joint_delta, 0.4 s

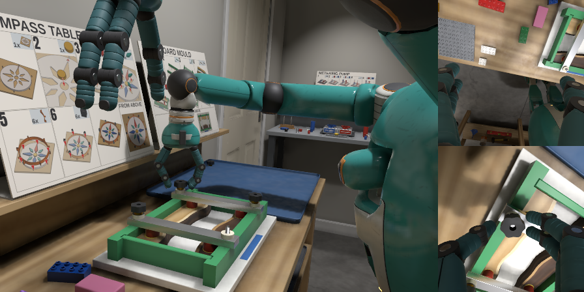R joints 96 42 -65 78 88 -96 -147, 552 -102 962, 0 0 -100, -92 -39 0, 39, tips 0 -28 145, 12 27 146, -12 28 147. L joints 117 79 -68 83 -71 115 -54, 470 337 1199, 0 0 -100, 0 -100 0, 126, tips 0 75 145, 12 -74 147, -12 -74 147. Torso joints 457. Base. Camera 298 702 1218, 19 -96 -19, -98 -20 5

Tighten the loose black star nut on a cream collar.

R500501500503498501488499t500502500i500498500m500498500 B500500500
